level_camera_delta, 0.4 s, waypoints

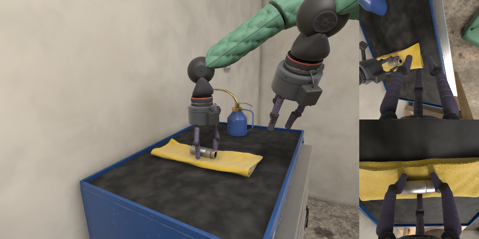R 59 263 625, 0 100 0, 100 0 -5, 57. L 231 146 509, -4 88 48, 90 24 -36, 36. Camera 289, -1 24 97, 100 6 0

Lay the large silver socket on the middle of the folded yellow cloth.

R500425501 L500500500
